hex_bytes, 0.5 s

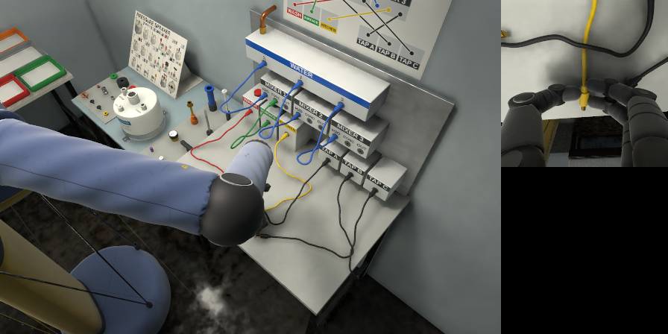R -74 1146 614, -8 99 -6, 60 0 -80, 7, tips 0 -17 158, 15 11 160, -15 16 160. Base. Camera 1961, -5 80 60, 100 6 0

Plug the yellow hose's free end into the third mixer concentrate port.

7CB8FA75A7F07F871BFFF800800800800800800800800800800800800
